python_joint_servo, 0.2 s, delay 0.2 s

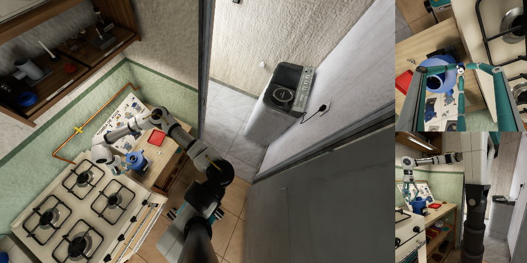R joints 89 13 -105 73 -87 75 -166, 550 57 965, 0 0 -100, 69 72 0, 31, tips 0 -21 199, 19 10 200, -19 12 199. Torso joints 474. Base. Camera 19 -55 1980, 28 -36 -89, -78 -62 0
arm.servo_j([1.554, 0.218, -1.834, 1.272, -1.516, 1.310, -2.899])
arm.gripper.move(0.031)
arm.move_thumb(0.000, -0.021, 0.199)
arm.move_index(0.019, 0.010, 0.200)
arm.move_middle(-0.019, 0.012, 0.199)
torso.move(0.474)
base.move(0.000, 0.000, 0.000)

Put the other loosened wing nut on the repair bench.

arm.servo_j([1.567, 0.224, -1.826, 1.277, -1.505, 1.324, -2.866])
arm.gripper.move(0.032)
arm.move_thumb(0.000, -0.022, 0.199)
arm.move_index(0.020, 0.011, 0.200)
arm.move_middle(-0.019, 0.011, 0.199)
